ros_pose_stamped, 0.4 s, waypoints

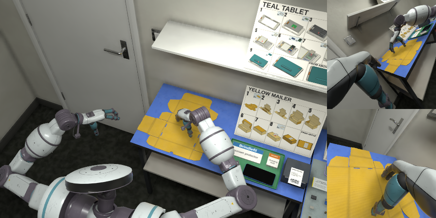R 799 -126 847, 0 1 -100, 67 75 1, 105, tips 21 -5 154, 30 121 155, 6 121 155. L 618 262 941, 27 -21 -94, -74 58 -34, 119, tips 21 14 152, 30 -130 154, 6 -130 154. Base. Camera -277 -493 2487, 56 25 -79, 34 -94 -6
right_pose: {position: {x: 0.7991, y: -0.1258, z: 0.8470}, orientation: {x: -0.356, y: -0.934, z: -0.007, w: 0.000}}
right_gripper: {position: 0.1049}
right_thumb: {thumb_x: 0.0214, thumb_y: -0.0046, thumb_z: 0.1536}
right_index: {index_x: 0.0302, index_y: 0.1206, index_z: 0.1545}
right_middle: {middle_x: 0.0056, middle_y: 0.1206, middle_z: 0.1546}
left_pose: {position: {x: 0.6176, y: 0.2618, z: 0.9412}, orientation: {x: -0.431, y: 0.886, z: -0.155, w: 0.074}}
left_gripper: {position: 0.1190}
left_thumb: {thumb_x: 0.0214, thumb_y: 0.0135, thumb_z: 0.1519}
left_index: {index_x: 0.0299, index_y: -0.1296, index_z: 0.1536}
left_middle: {middle_x: 0.0058, middle_y: -0.1301, middle_z: 0.1545}
base: {forward: 0.0000, left: 0.0000, turn_left: 0.000}

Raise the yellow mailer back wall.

right_pose: {position: {x: 0.8462, y: -0.2115, z: 0.8462}, orientation: {x: -0.558, y: -0.829, z: -0.003, w: -0.008}}
right_thumb: {thumb_x: 0.0214, thumb_y: -0.0045, thumb_z: 0.1537}
right_index: {index_x: 0.0302, index_y: 0.1208, index_z: 0.1545}
right_middle: {middle_x: 0.0057, middle_y: 0.1212, middle_z: 0.1546}
left_pose: {position: {x: 0.6175, y: 0.2619, z: 0.9411}, orientation: {x: -0.431, y: 0.886, z: -0.155, w: 0.074}}
base: {forward: 0.0000, left: 0.0001, turn_left: 0.000}
